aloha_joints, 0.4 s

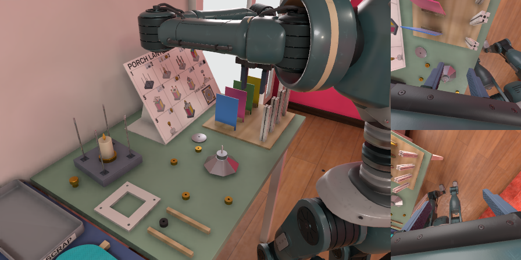R joints 91 52 -61 120 -74 116 -108, 357 -215 383, 0 0 -100, 0 -100 0, 110. L joints 84 56 -88 128 -95 89 31, 349 195 211, 0 0 -100, -66 -75 0, 50. Torso joints 457. Base. Camera -458 493 614, 82 -12 -55, -15 -99 0
[1.462, 0.973, -1.544, 2.235, -1.655, 1.561, 0.538, 0.45, 1.585, 0.910, -1.057, 2.091, -1.283, 2.016, -1.893, 1.00, 0.457, 0.000, 0.000, 0.000]

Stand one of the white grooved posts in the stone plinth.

[1.439, 0.838, -1.588, 2.184, -1.707, 1.529, 0.625, 0.45, 1.582, 0.911, -1.058, 2.093, -1.285, 2.014, -1.894, 1.00, 0.458, 0.000, 0.000, 0.000]
